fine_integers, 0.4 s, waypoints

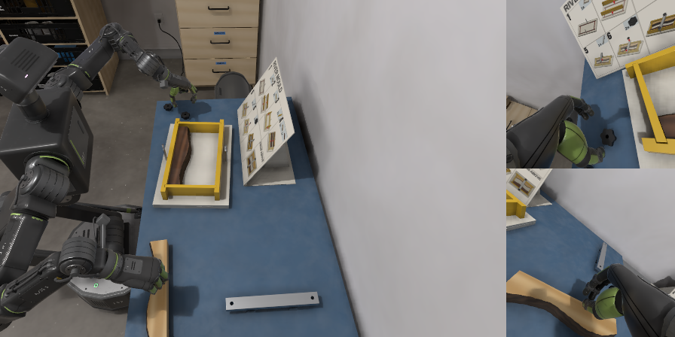R 306 -514 105, 8 -2 -100, 98 -17 9, 2, tips 15 39 125, 24 57 126, 6 55 126, -10 40 66, -21 39 60. L 458 219 85, 0 0 -100, -97 -26 0, 60, tips 15 -10 124, 24 -84 125, 6 -84 125, -10 -40 66, -21 -39 59. Base. Camera 450 -874 946, 18 61 -77, 97 -24 4
30629,-51442,10457,23556,19761,833,218,1509,3909,12463,2376,5738,12600,648,5516,12573,-1017,4024,6629,-2085,3948,5978,45775,21948,8477,24887,-19149,-78,5952,1508,-962,12405,2353,-8414,12530,644,-8415,12547,-967,-4035,6560,-2139,-3948,5911,0,0,0

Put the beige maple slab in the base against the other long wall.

30364,-51745,8792,24125,20225,-24,6310,1506,425,12471,2370,8615,12629,649,8960,12564,-1014,4031,6556,-2066,3953,5986,45768,21950,8487,24889,-19149,-71,5943,1492,-951,12403,2350,-8466,12530,640,-8411,12552,-966,-4036,6572,-2111,-3949,5831,1,7,0
